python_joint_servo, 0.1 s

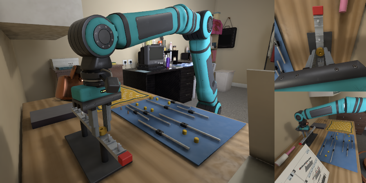R joints 6 25 77 0 77 88, 906 -88 109, 1 -1 -100, 100 -6 1, 25. Base. Camera 1112 200 303, -75 -60 -27, -62 79 -3
arm.servo_j([0.103, 0.445, 1.335, -0.005, 1.344, 1.530])
arm.gripper.move(0.025)
base.move(0.000, 0.000, 0.000)

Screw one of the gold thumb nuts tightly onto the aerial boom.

arm.servo_j([0.102, 0.444, 1.337, -0.004, 1.342, 1.498])
arm.gripper.move(0.021)
